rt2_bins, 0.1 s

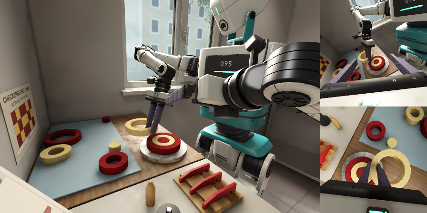R 409 -162 943, 34 3 -94, 11 -99 0, 25. L 419 60 1102, -34 -86 -38, -88 43 -19, 128. Base. Camera 752 323 1209, -61 -75 -26, -78 62 2

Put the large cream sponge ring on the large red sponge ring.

0 118 145 128 128 127 134 215 128 128 128 128 128 128 0 128 128 128
